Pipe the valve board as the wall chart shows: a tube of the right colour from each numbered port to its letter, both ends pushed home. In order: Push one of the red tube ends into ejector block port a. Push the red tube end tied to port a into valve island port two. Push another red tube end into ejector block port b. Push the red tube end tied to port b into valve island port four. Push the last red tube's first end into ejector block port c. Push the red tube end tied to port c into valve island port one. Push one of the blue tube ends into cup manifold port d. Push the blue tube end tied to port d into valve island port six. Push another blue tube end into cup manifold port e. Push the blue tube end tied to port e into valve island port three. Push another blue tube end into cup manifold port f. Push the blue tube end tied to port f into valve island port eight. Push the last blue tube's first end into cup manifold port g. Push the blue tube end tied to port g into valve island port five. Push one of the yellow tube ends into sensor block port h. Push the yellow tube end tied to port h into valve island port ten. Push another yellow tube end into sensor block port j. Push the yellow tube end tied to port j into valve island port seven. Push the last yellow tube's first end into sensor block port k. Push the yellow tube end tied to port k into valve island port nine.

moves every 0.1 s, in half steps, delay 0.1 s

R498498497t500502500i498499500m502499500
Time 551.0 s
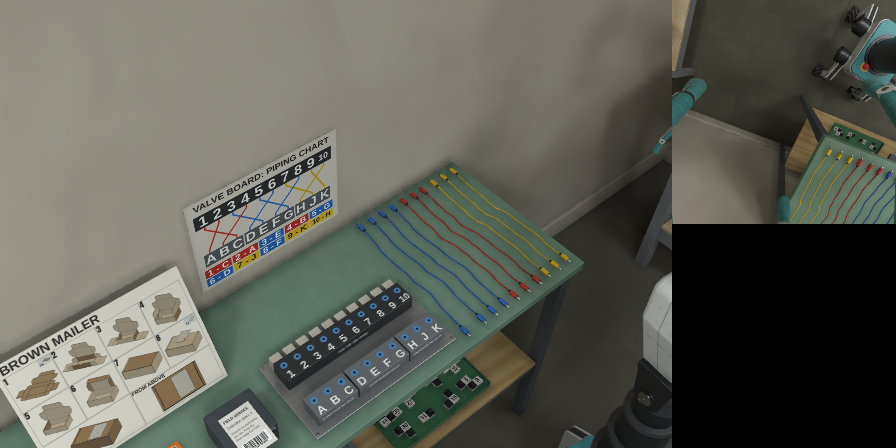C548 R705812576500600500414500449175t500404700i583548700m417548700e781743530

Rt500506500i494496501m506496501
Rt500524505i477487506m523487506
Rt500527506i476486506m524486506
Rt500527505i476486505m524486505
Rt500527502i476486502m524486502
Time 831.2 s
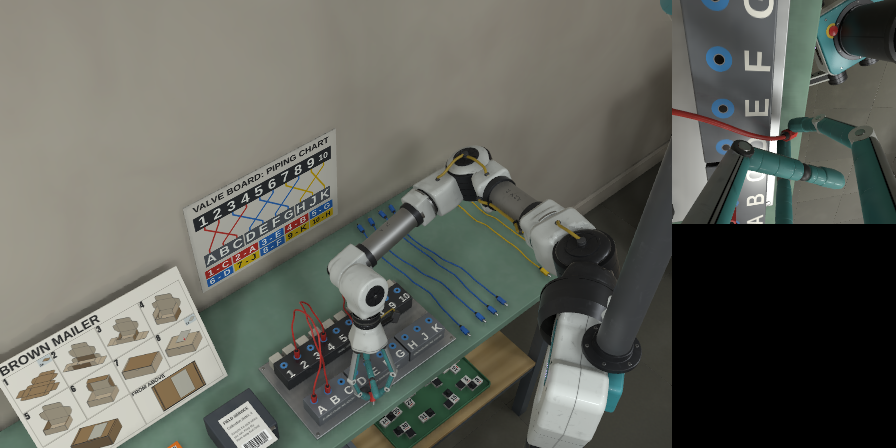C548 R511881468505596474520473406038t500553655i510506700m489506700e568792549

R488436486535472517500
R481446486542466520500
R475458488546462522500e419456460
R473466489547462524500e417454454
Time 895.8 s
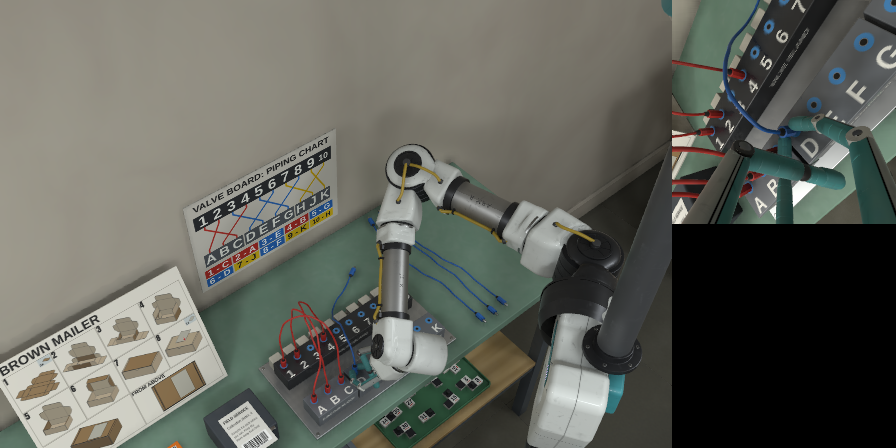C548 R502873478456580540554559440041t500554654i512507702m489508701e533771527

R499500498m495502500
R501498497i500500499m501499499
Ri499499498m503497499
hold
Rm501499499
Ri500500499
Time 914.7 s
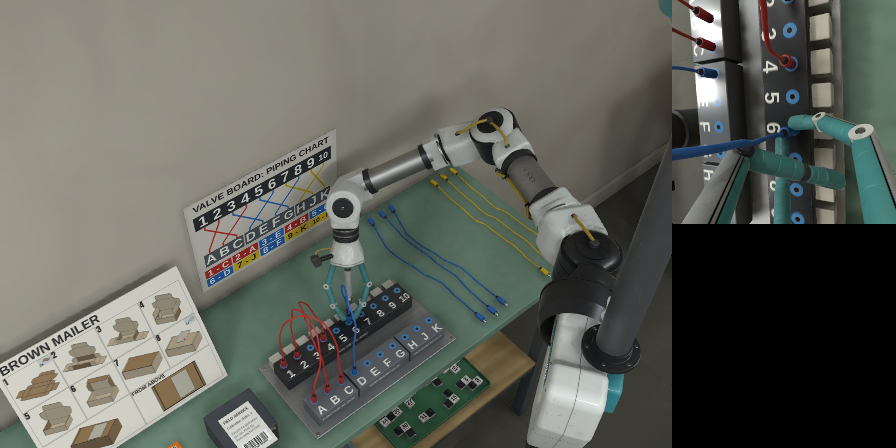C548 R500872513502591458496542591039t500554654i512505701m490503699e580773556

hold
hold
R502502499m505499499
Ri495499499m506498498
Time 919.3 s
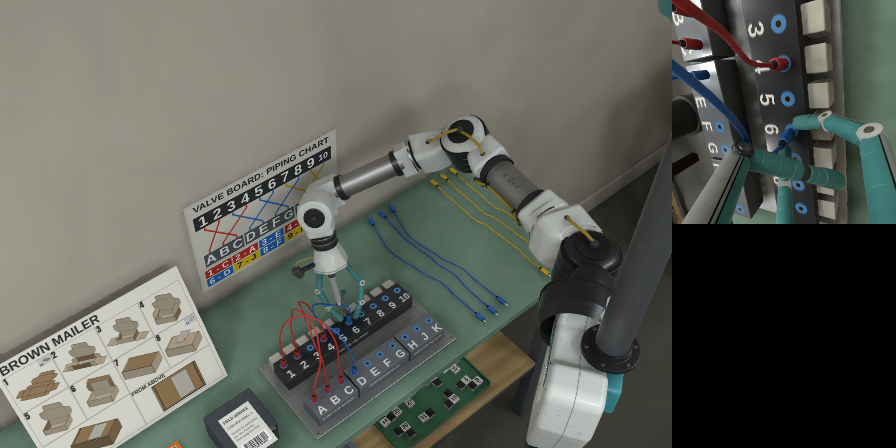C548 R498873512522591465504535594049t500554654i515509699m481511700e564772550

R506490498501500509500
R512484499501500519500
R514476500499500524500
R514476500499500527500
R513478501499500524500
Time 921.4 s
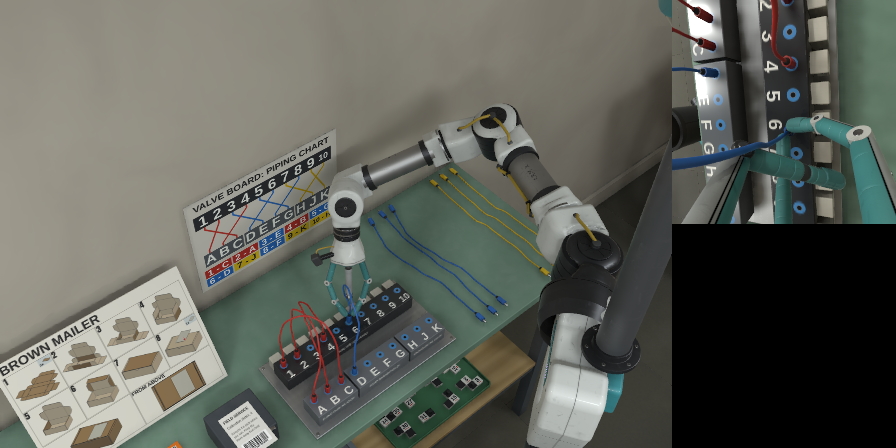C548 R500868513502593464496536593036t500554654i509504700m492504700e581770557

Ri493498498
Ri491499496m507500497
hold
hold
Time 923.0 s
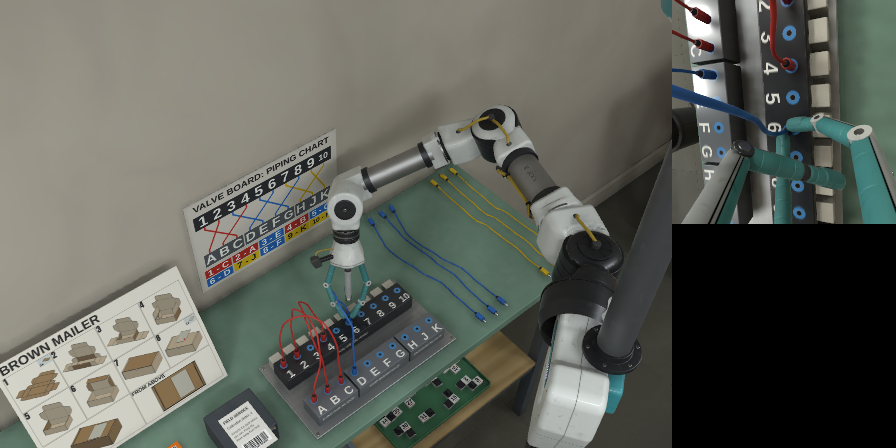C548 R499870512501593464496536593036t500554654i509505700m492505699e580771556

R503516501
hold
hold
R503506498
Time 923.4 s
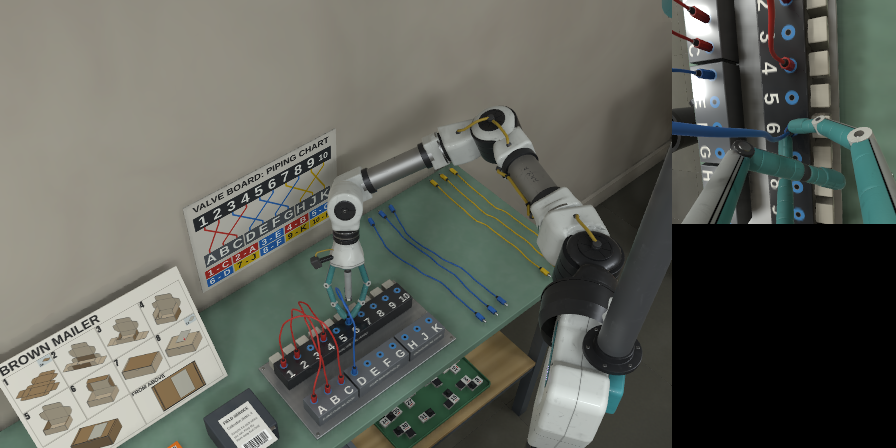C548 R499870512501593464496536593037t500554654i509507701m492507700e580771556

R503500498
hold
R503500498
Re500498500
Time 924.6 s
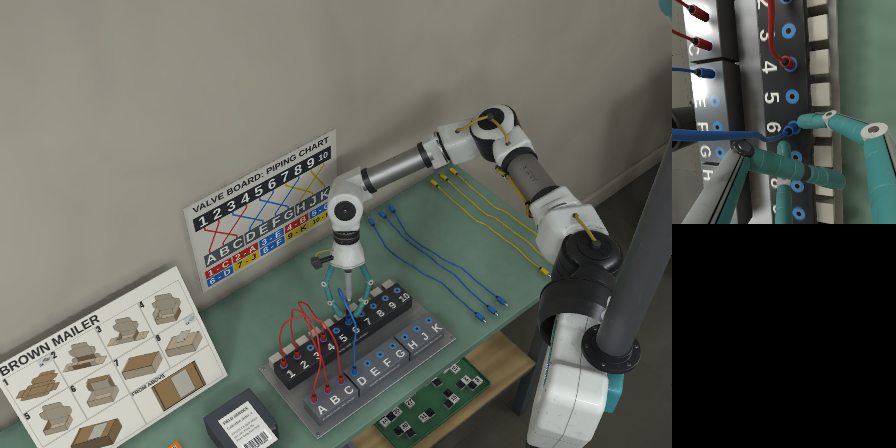C548 R500871512502593464496536593052t500554654i520515701m484510700e580770556

Ri497495499m499500500
hold
hold
Rm499500500
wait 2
R501480512504500502500
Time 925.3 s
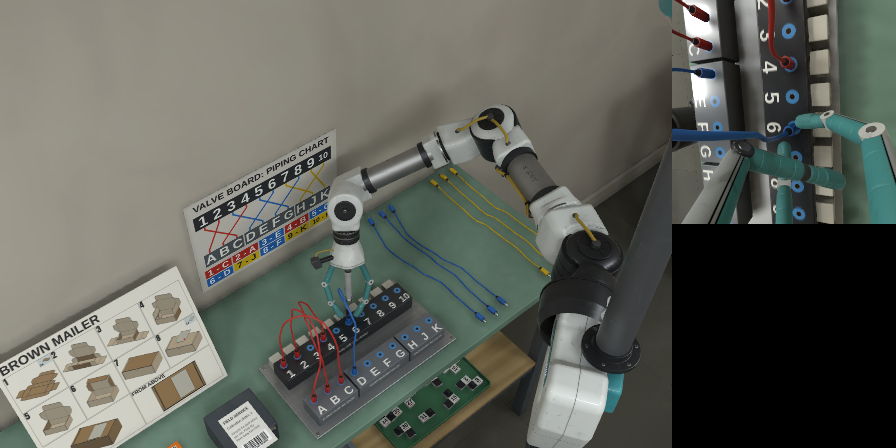C548 R499871512502593464496536593050t500554654i518510700m483510700e580770556

R500458529508500502500
R501428552513500501500
R508414562515502497500
R533418560508516487500e535466510
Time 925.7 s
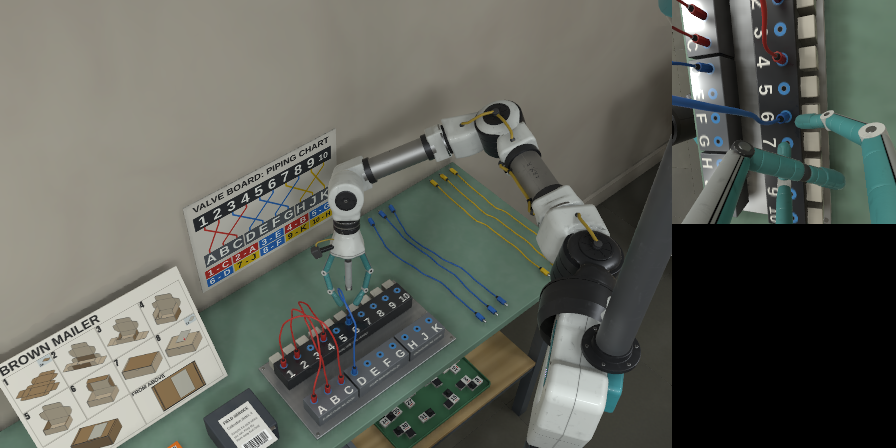C548 R500862520501595470496530595050t500554654i517510700m483510700e583766557

R563438547500532474500e544476509
R587464526501548461500
R593484506510558453500
R590496491517562446500
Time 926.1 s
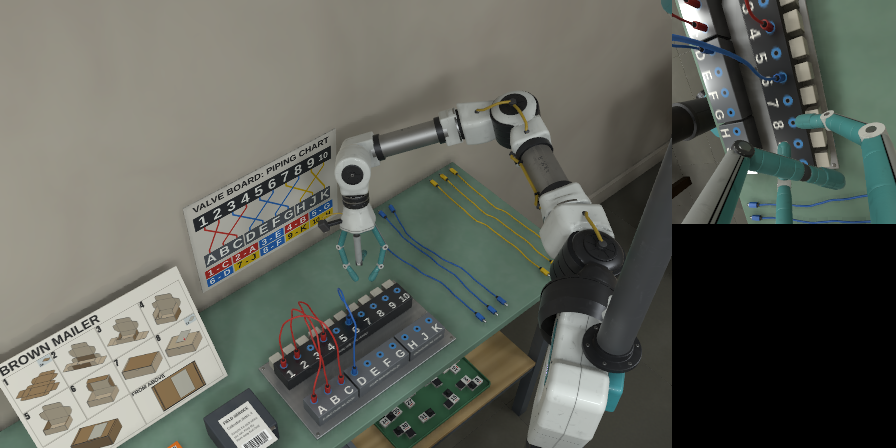C548 R510854526509595470519528594050t500554654i517510700m483510700e589763558

R582502486521564445500
R580506487520564443500
R575508491521564445500
R575510494521564445500
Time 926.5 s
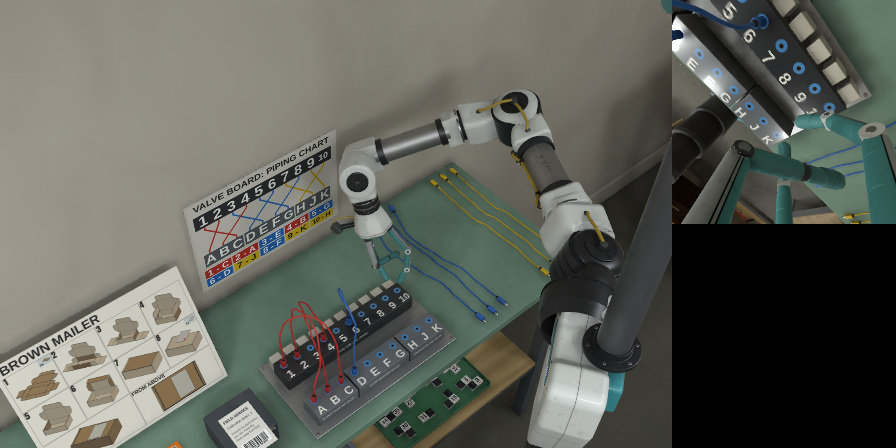C548 R526854525528592473558506581050t500554654i518510700m483510700e590762558

R572510496523564444500
R572512496523564444500
R570514497521564445500
R573518497521564445500
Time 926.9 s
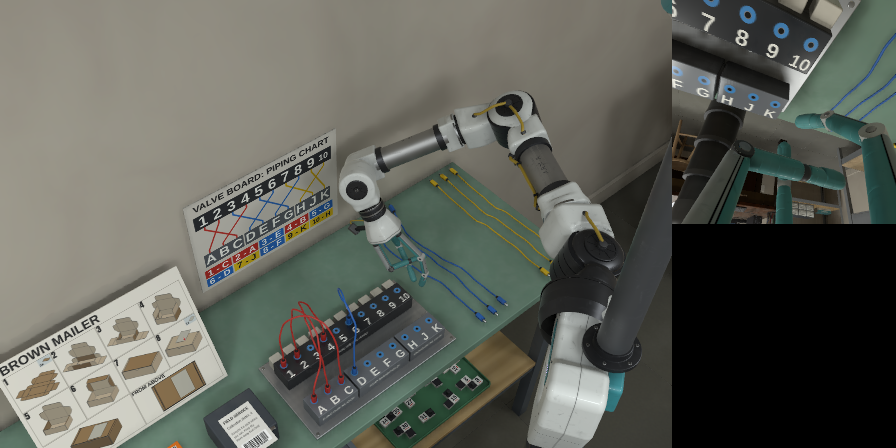C548 R539856525546583470581474553050t500554654i518510700m483510700e588763558

R574518499521564445500
R575520501521564445500e522542504
R576524502521564445500
R580528505521564445500
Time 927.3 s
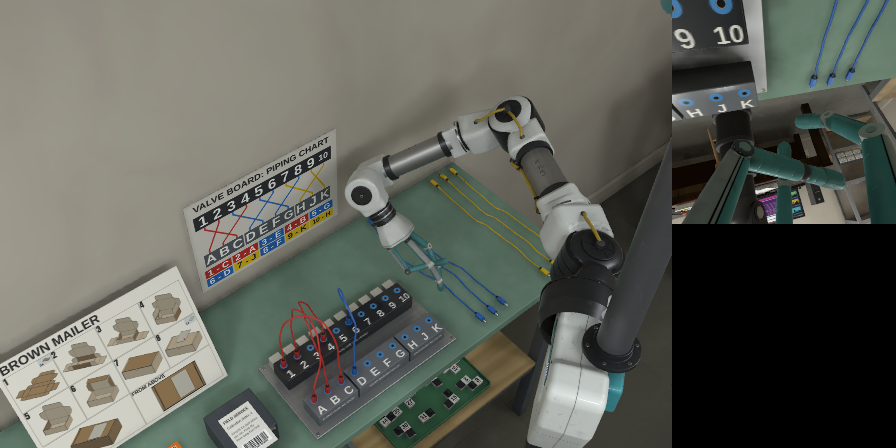C548 R553859524559569458579440512050t500554654i518510700m483510700e591769559

R581532506521564445500
R581540506521562448500e543536503
R578546506518558452500e544538502
R575558505516552456500e536540500
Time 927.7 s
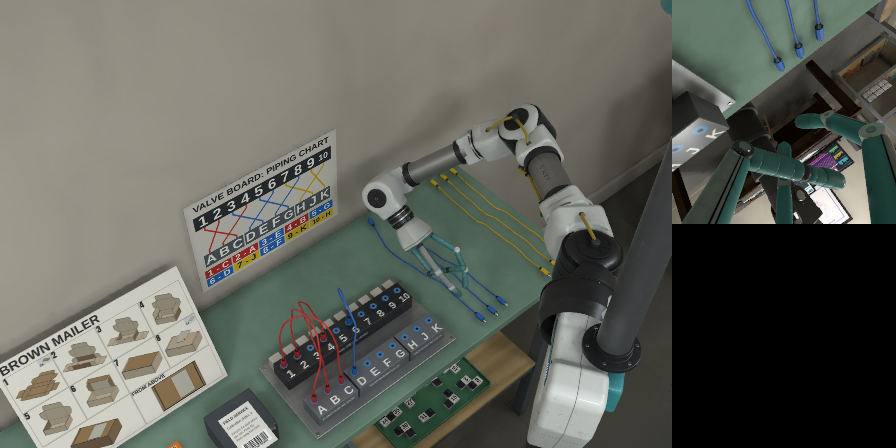C548 R567865525560556443555419478050t500554654i518510700m483510700e598775559

R568566505513544462500e529542497
R554570502511530473500
R540570502507518486500
R526560500
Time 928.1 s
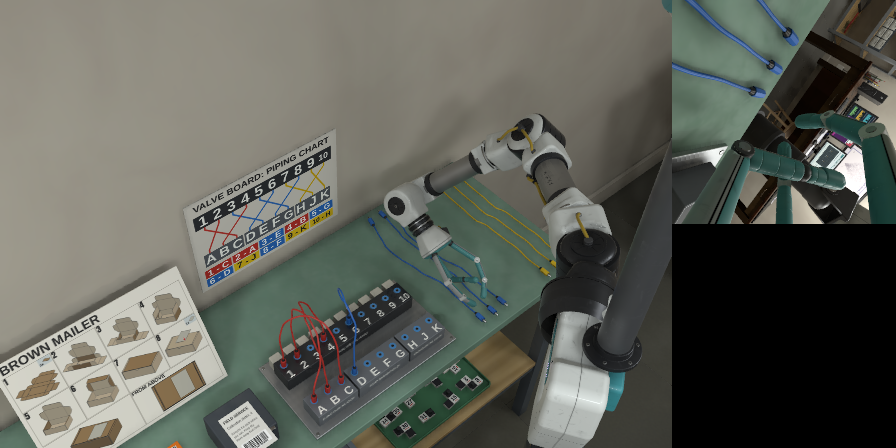C548 R576875525557549434534413464050t500554654i518510700m483510700e602780559

R516548499
R509528499
hold
hold
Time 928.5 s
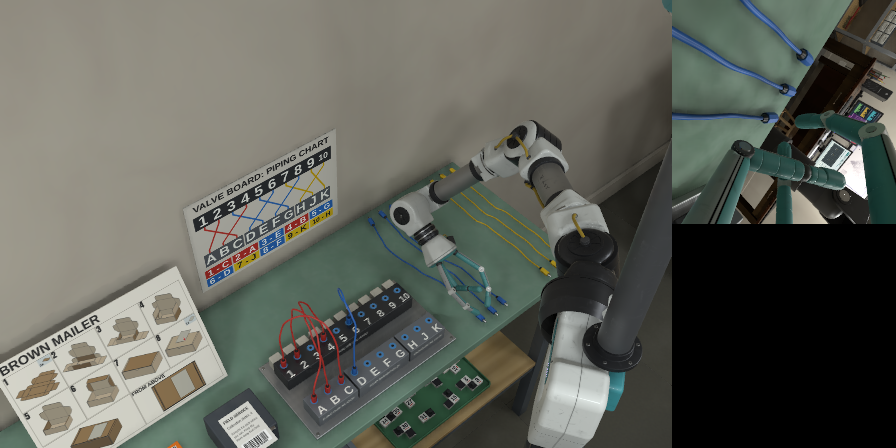C548 R579883525556549433532413463050t500554654i518510700m483510700e601784558

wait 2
R502504496500502500500
R502512496502506499500
R502520496501508497500
R502524496
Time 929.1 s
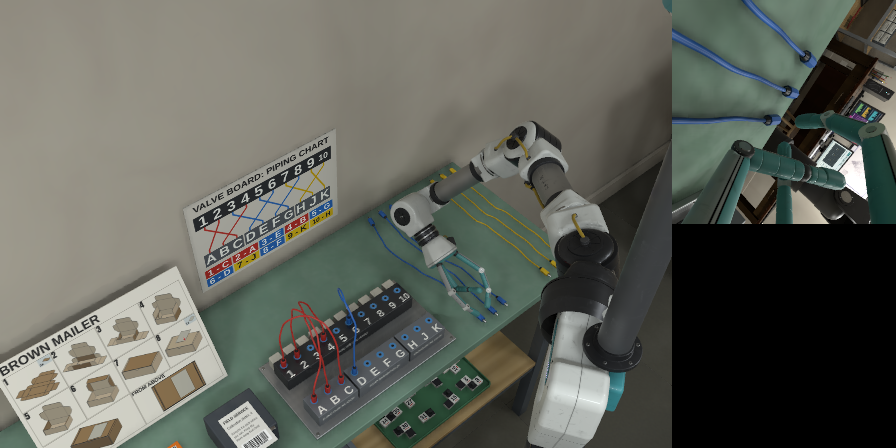C548 R579884525555549433532413462050t500554654i518510700m483510700e601784558

R501526497500504500500e494526494
R501522497
R501518497
R501512497
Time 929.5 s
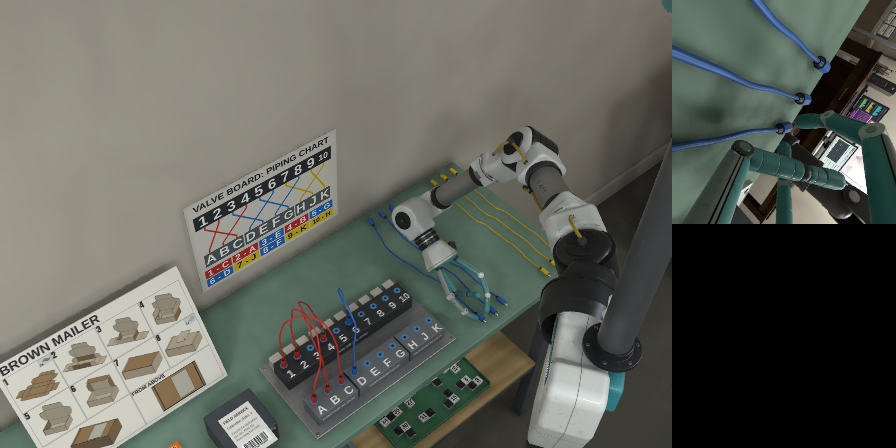C548 R579889525554549431530413461050t500554654i518510700m483510700e600787558

hold
R501502497
Rt500499501
hold
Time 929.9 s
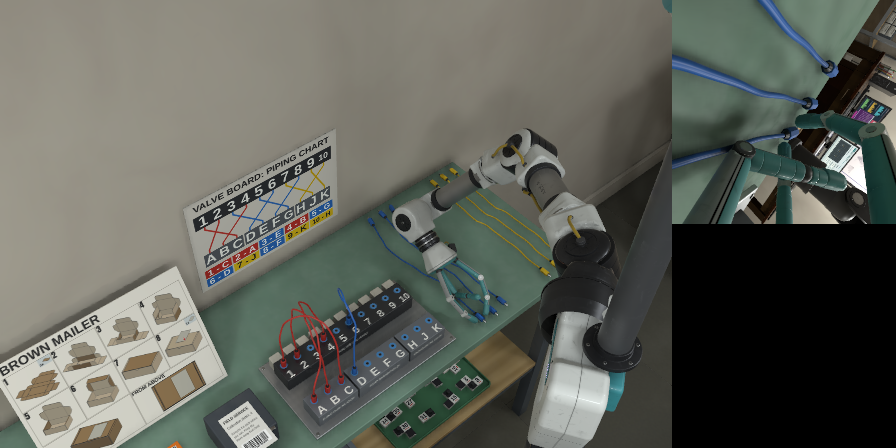C548 R578890525553549431530413461050t500555653i518510700m483510700e599788557

hold
hold
Ri495497501m505497501
hold
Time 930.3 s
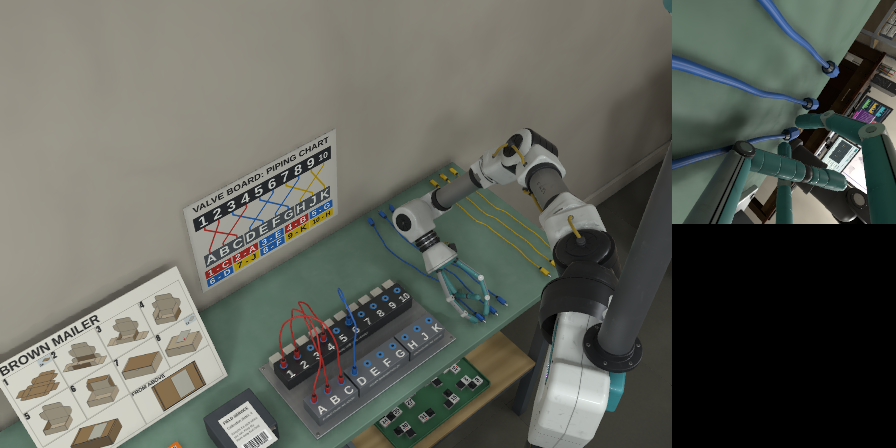C548 R578890525553550431530413460050t500555653i517510700m483510700e599788558

Ri495497500m505497500
Ri493496499m506496499
Rm507495499
Ri493495498m507495498
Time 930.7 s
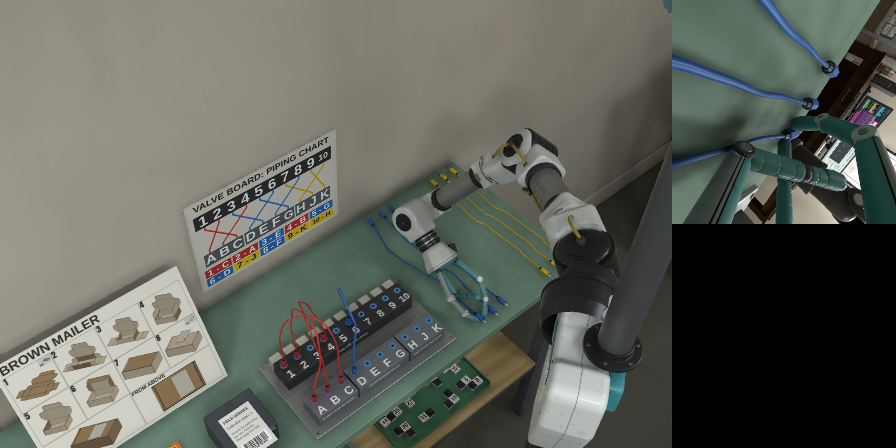C548 R578890525553550431530413460042t500555653i512507701m488507701e599788558

Ri492494497m508494497
Ri491493496m509493496
hold
Ri491494496m509493496
Ri490494496
hold
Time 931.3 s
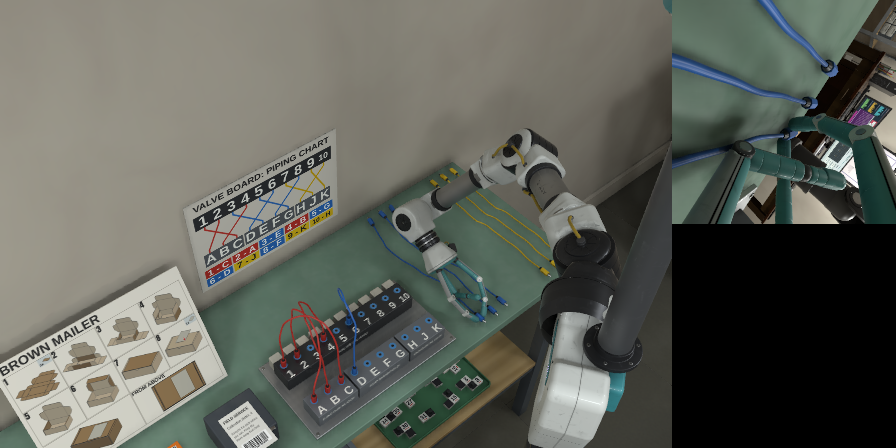C548 R578890525553549431530413461039t500554654i511506700m489506700e599788557

hold
R496484498i491495497m508494497
R486464497501500502500
R471438495505500504500i491497497m508496497
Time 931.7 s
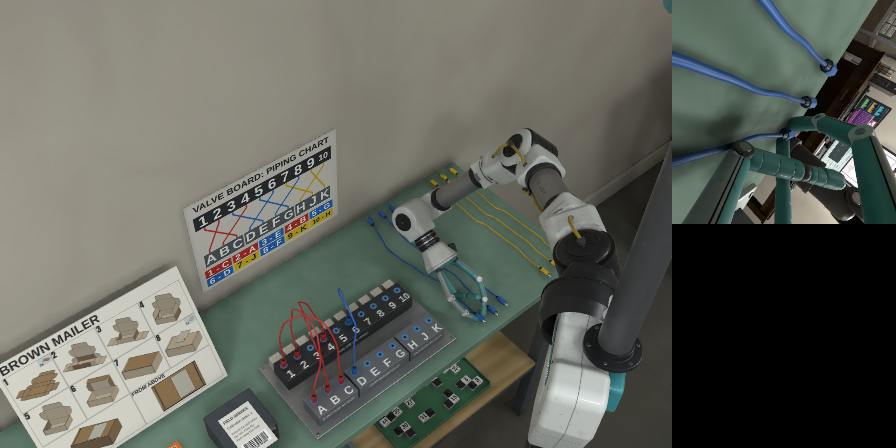C548 R578889525553549431530413461038t500554654i510503700m489503700e599788558

R457420493510498508500i492500498m508501498
R437410492517496515500i492499498
R419408486526496521500i492498497m508500498
R408414484535496527500
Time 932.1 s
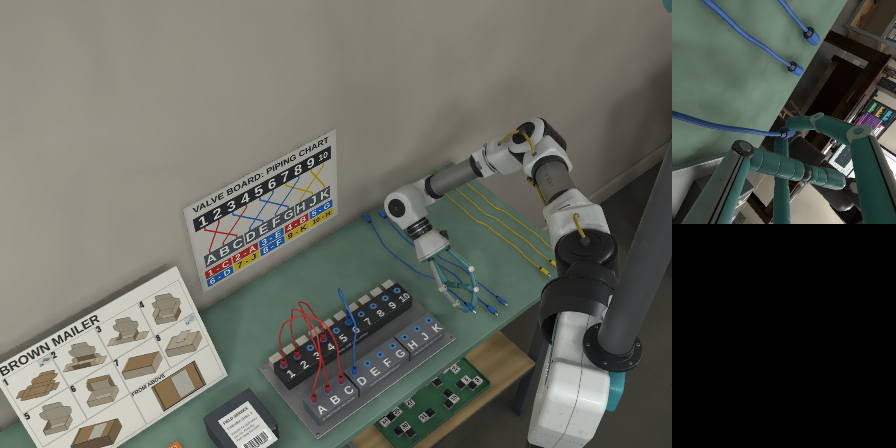C548 R568875525550559437537419454038t500554654i511503700m489503700e604780559

R405422479542496535500
R411434478544496538500
R419442475545496540500
R425450473546496541500
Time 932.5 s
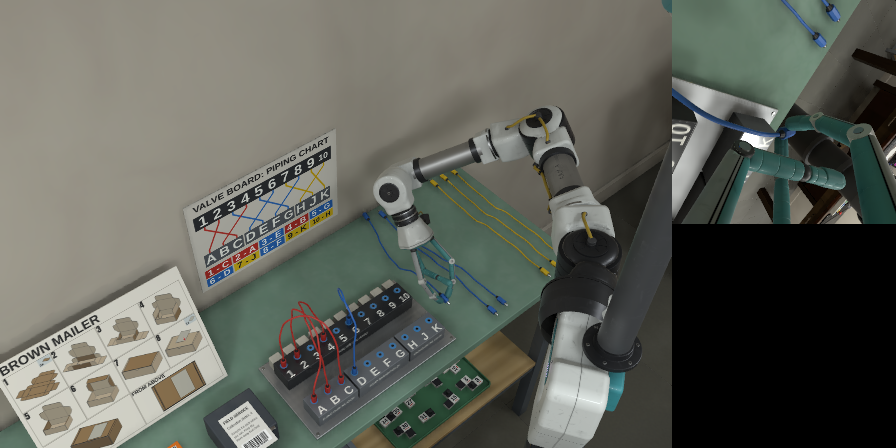C548 R553866523539579453551439439037t500554654i510502700m489503700e607774560

R424454469546498541500
R424458464546498541500
R421460457546496541500
R418464444546496541500e458472502
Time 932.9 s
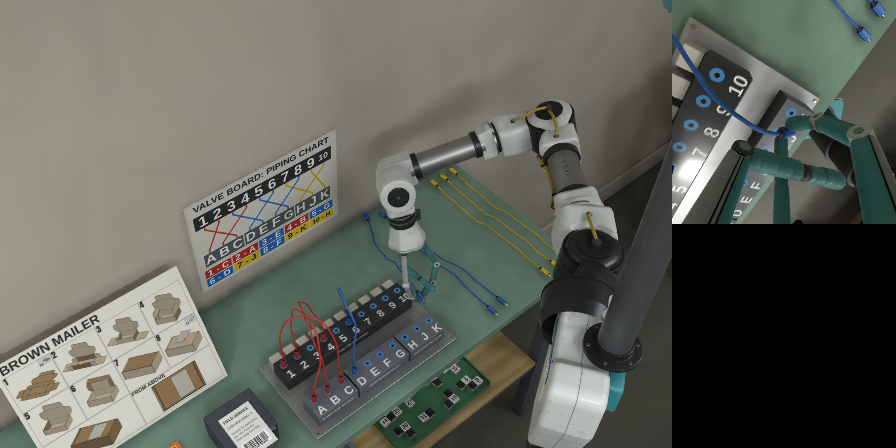C548 R537860519516597482564476427037t500554654i510502700m489503700e607769560

R419466432548496543500
R432476408548496543500
R450486389545496540500
R472500375543498525500
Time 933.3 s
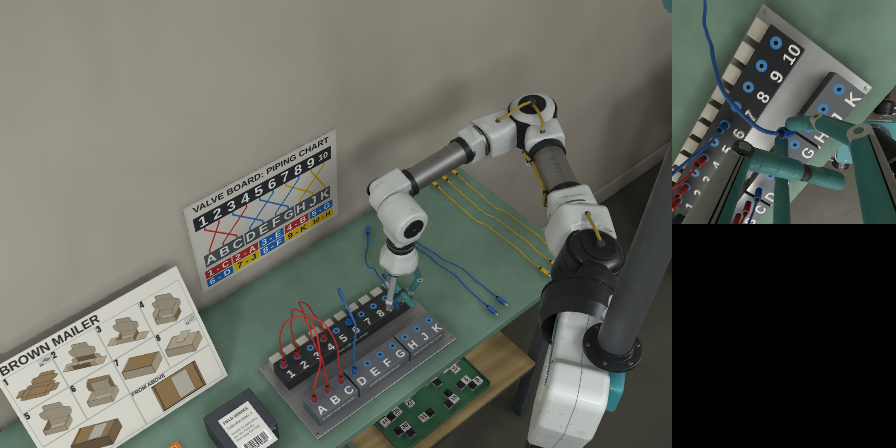C548 R523856508492599510567513427037t500554654i510502700m489503700e592765559

R486510370540504510500e286488438
R487520372540506507500e268500407
R484526381538506513500e283514382
R474530407527500523500
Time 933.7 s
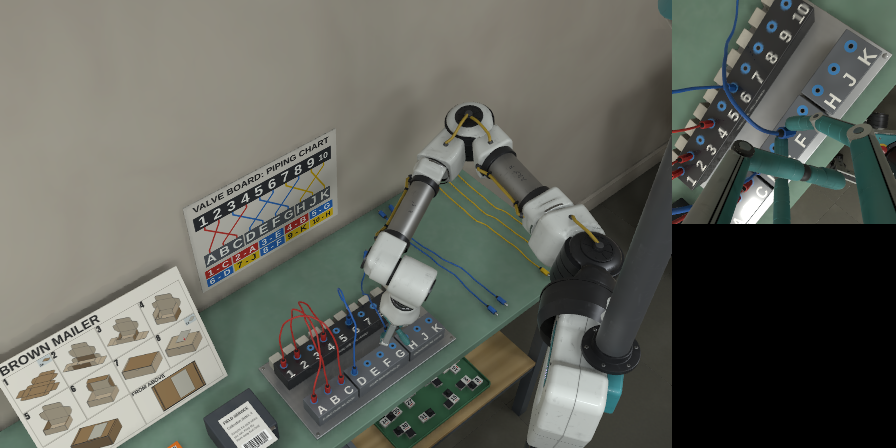C548 R519858488485593533565534432037t500554654i510502700m489503700e554764545

R466540438514494529500
R467544479503492527500
R471544507496490522500
R479538519494492516500
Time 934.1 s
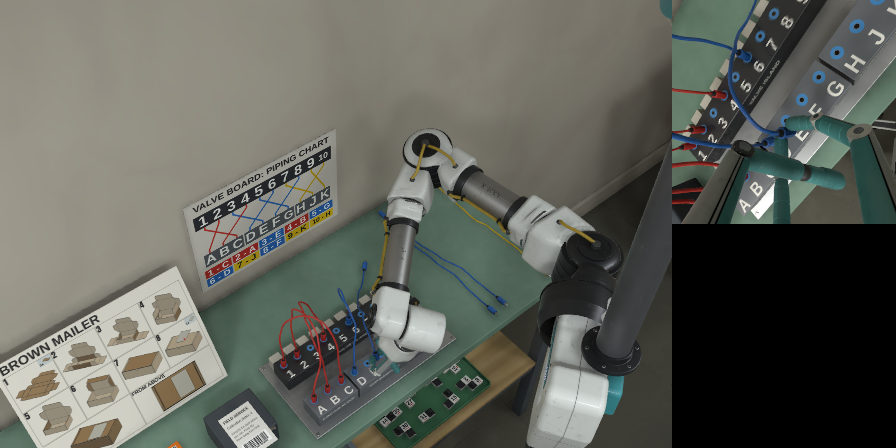C548 R513864481472588538561547436037t500554654i510502700m489503700e542768536

R486532519
R489518509
R495508503
hold
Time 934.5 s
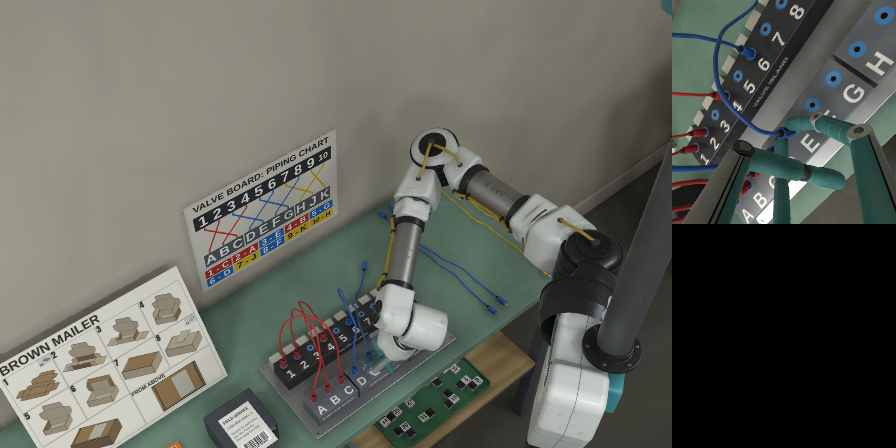C548 R510869484466587535560549437037t500554654i510502700m489503700e547771540

hold
R501498497501500502500
hold
hold
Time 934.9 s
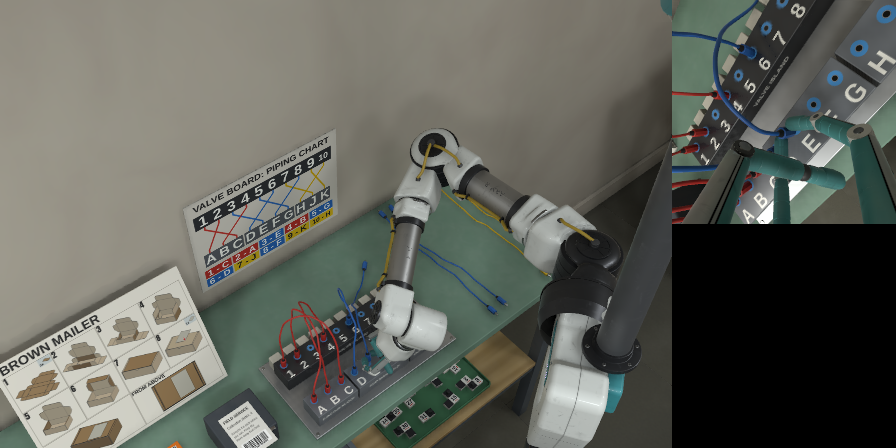C548 R510869484466587535560549437037t500554654i510502700m489503700e547772540

hold
hold
R502500496503500508500
R504502495504500514500
R507506496508500519500e488516489
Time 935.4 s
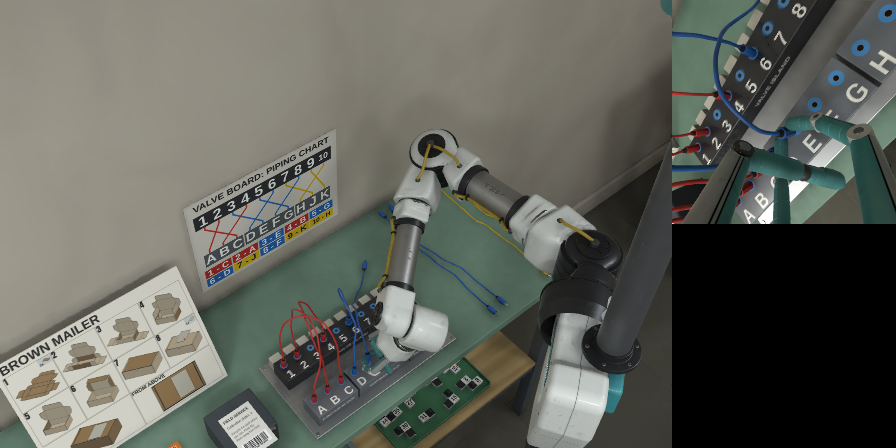C548 R510870484463586536558552437037t500554654i510502700m489503700e546773539

R505504497508500519500e488514489
R503506498507500514500
R502506496
R501508497
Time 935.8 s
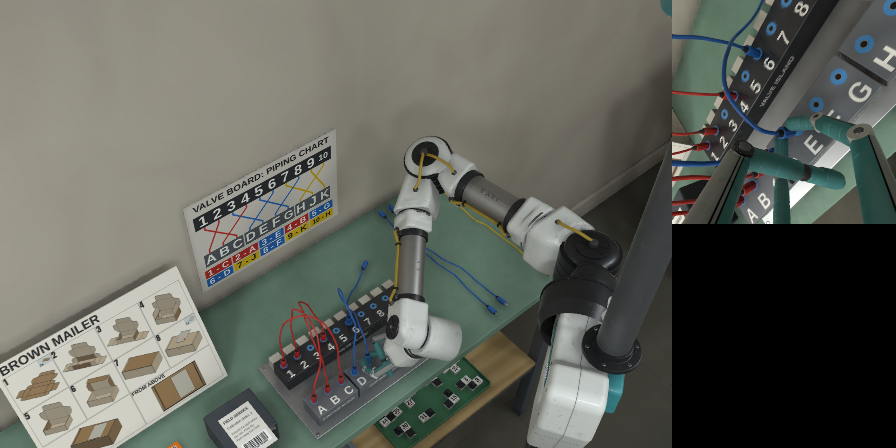C548 R510871484455581539553559439037t500554654i510502700m489503700e543775537

R501508497
R501508497
R502506499
hold
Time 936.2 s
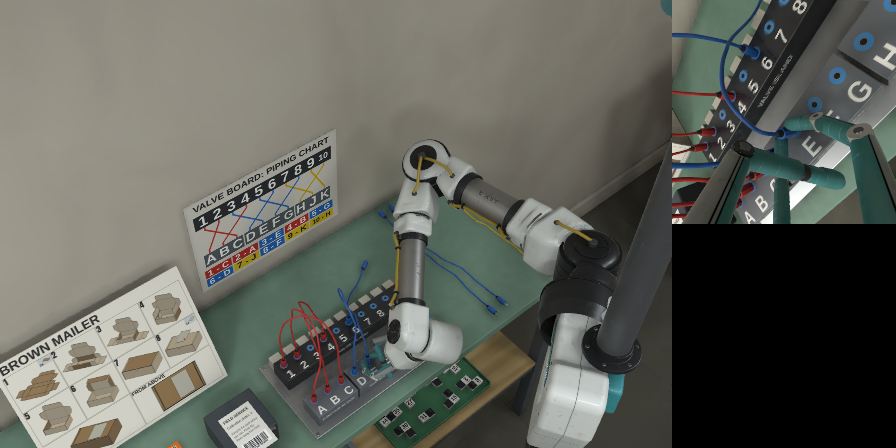C548 R510872484455580539553559439037t500554654i510502699m489503700e543776536

hold
hold
R501502497m508499498
Ri492498497m508498497
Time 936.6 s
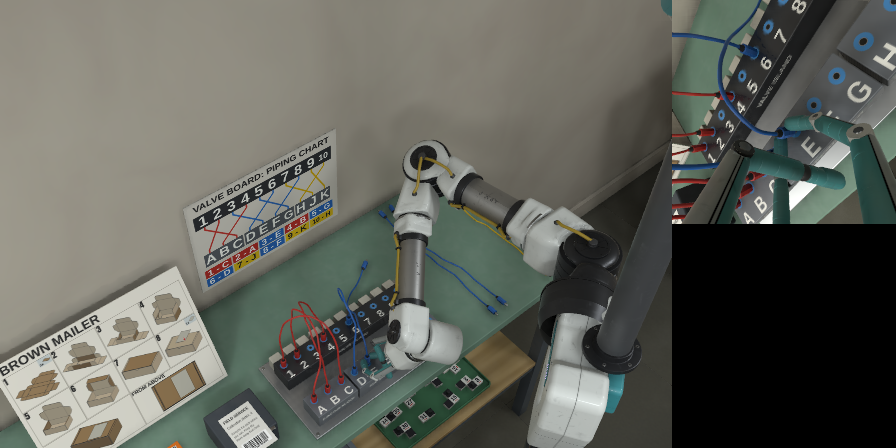C548 R510872484455580539553559439037t500554654i510501699m489502700e543777536

R502502496i492497497m508497497
hold
hold
Rm508498498
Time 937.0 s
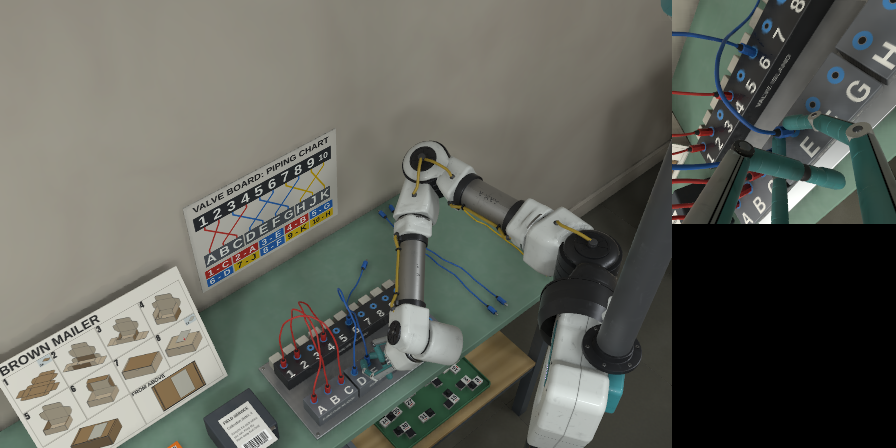C548 R510873484455580539553559439037t500554654i510499698m488500699e543777536

hold
hold
Ri491507502m511506500
Ri487508502m515507500
Ri486508501m517506499
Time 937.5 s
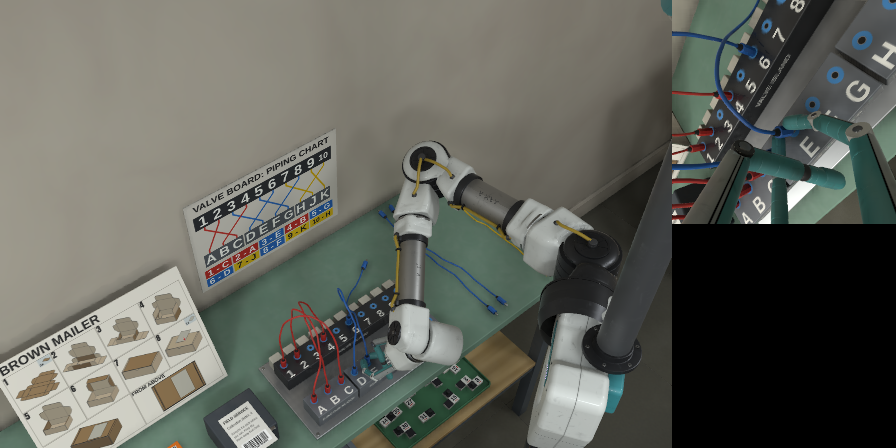C548 R510873484455580539553559439037t500554654i510500699m489500700e543777536

Ri482505497m520503495
Ri480502494m520501493
Ri481503494m519500494
hold
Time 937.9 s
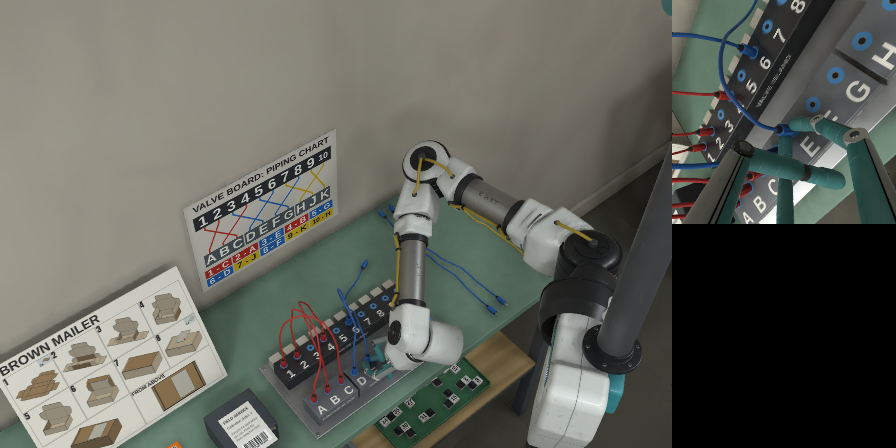C548 R510873484455580540553559440038t500554654i510507703m492507702e543777536

hold
hold
R501504497
hold
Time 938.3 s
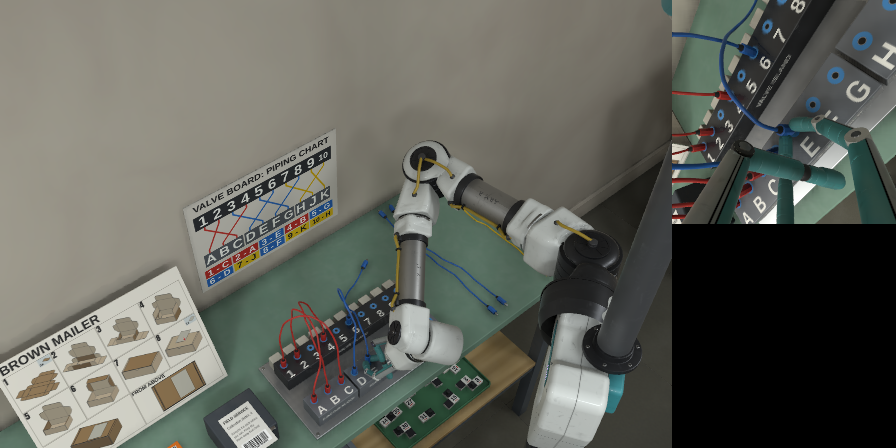C548 R510873484455580540553559440038t500554654i511507703m492507702e543777536

R499504496
hold
hold
Ri502501500m495503500
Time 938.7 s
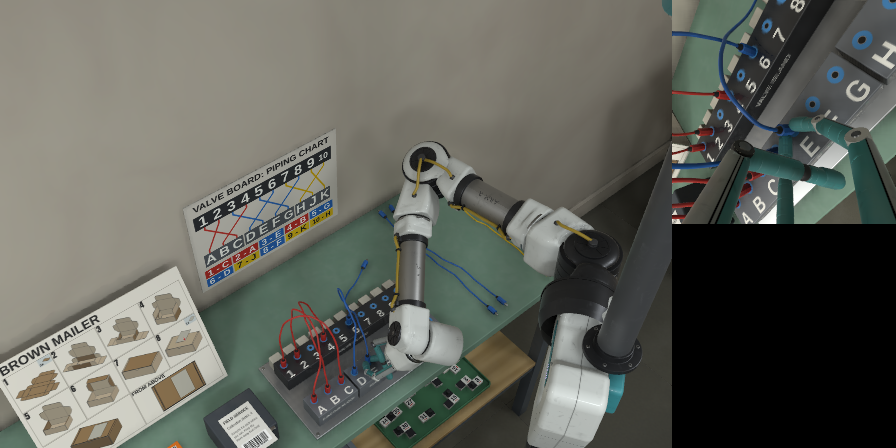C548 R510873484455580540553559440038t500554654i511507703m492507702e543777536

Ri504502500m492505500
R501502497i505503500m491506500
Ri505503500m494503500
Ri501500499m500499499
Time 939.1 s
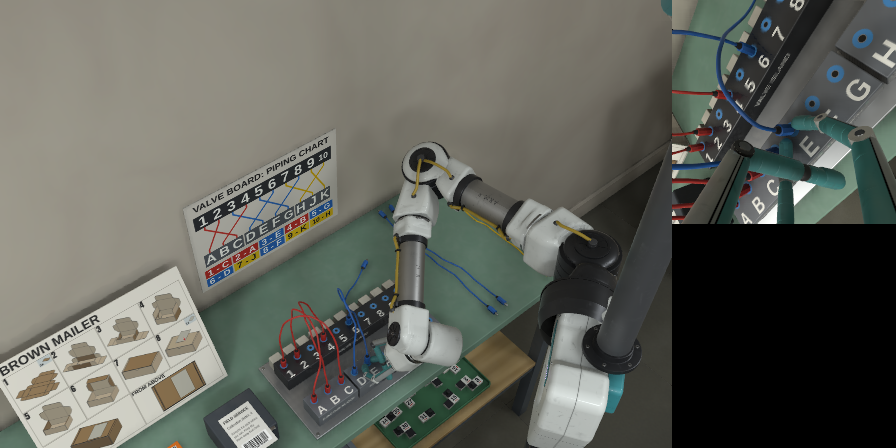C548 R510873484455580540553559440046t500554654i514509703m485511702e543777536

Ri499499498m503497499
Ri497498498
Ri499499499m501498499
Ri501500499
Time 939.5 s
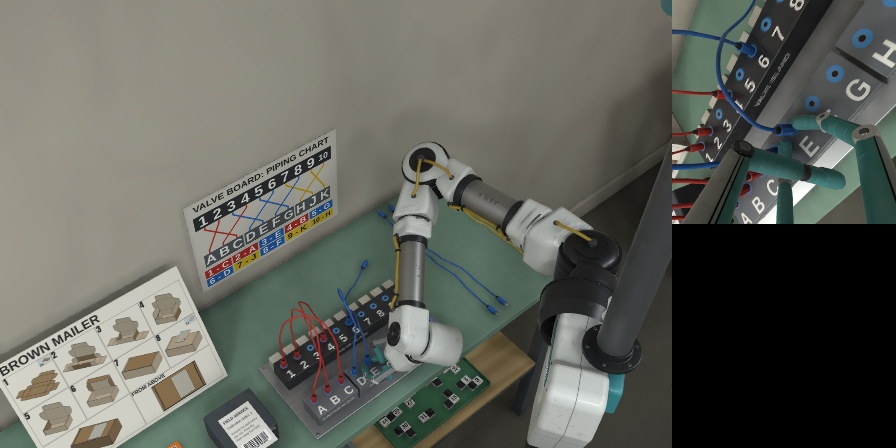C548 R510873484455580539553559439044t500554654i514508700m486509700e543777536

Rm499500499
Ri501501499m499500499
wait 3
R498490501494500492500
R496482505489498483500
R491474508486500478500
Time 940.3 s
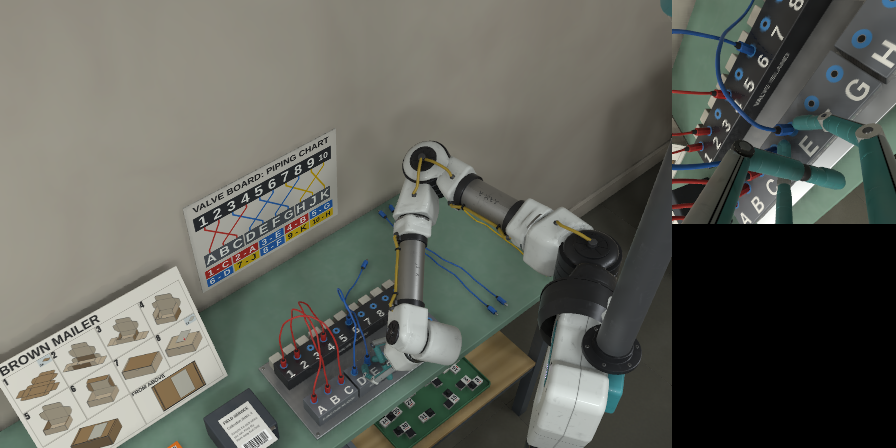C548 R510873484457582538555557439046t500554654i515509700m485509699e543777536

R493474507485500477500
R492476506486500476500e537458531
R493478504486498478500
R494484502
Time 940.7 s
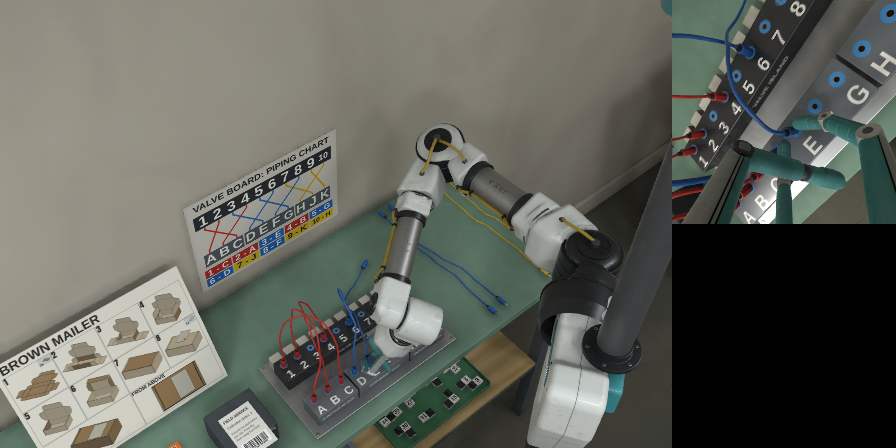C548 R509870485469590531562544435046t500554654i515509700m485509699e550771542

hold
R501496497499500498500
hold
hold
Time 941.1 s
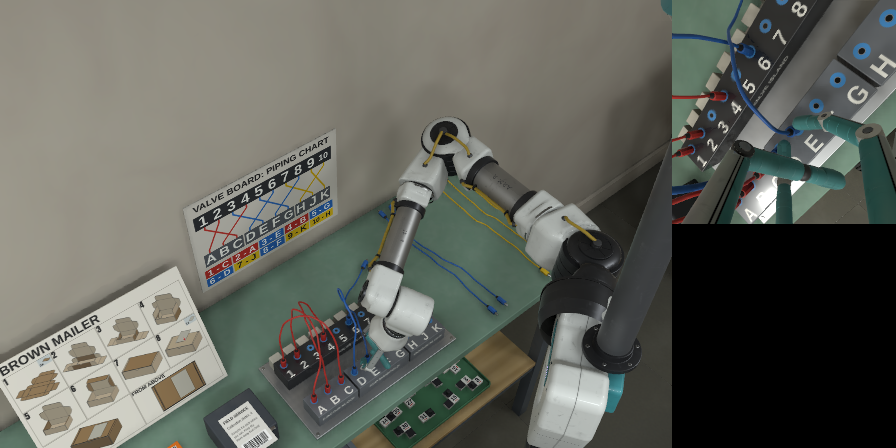C548 R509869486473592528564539434046t500554654i515509700m485509699e552768544

hold
Ri493495500m507496500
hold
hold
Ri498499500
